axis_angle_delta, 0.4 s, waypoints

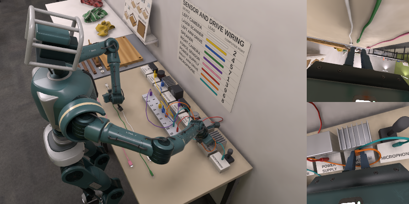R 633 -325 60, 51 0 -86, -1 -100 0, 14. L 291 286 50, 1 85 -53, -100 2 0, 19. Base. Camera -12 -936 1167, 33 64 -70, 89 -46 0

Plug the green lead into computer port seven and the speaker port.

right position: -0.5 0.0 0.5; rotation: -0.12 0.99 0.11 0.6; gripper: 2.7
left position: 0.0 0.0 0.0
base: 0.0 0.0 0.0
